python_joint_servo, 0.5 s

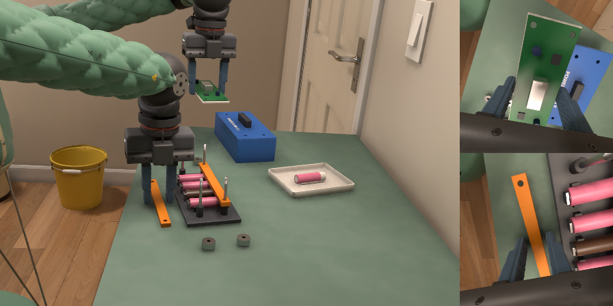R joints -50 130 51 124 108 -72 -50, 627 -231 16, 0 0 -100, 92 39 0, 28. L joints 111 39 -93 114 -71 93 8, 657 81 133, 0 0 -100, 92 39 0, 57. Torso joints 454. Camera 811 -984 416, -8 92 -38, 99 11 7
right.servo_j([-0.866, 2.268, 0.890, 2.168, 1.877, -1.252, -0.874])
right.gripper.move(0.028)
left.servo_j([1.935, 0.679, -1.619, 1.989, -1.246, 1.623, 0.144])
left.gripper.move(0.057)
torso.move(0.454)

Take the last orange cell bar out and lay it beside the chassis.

right.servo_j([-0.823, 2.277, 0.927, 2.132, 1.948, -1.309, -0.905])
left.servo_j([1.933, 0.679, -1.620, 1.990, -1.248, 1.621, 0.144])
left.gripper.move(0.055)
torso.move(0.455)
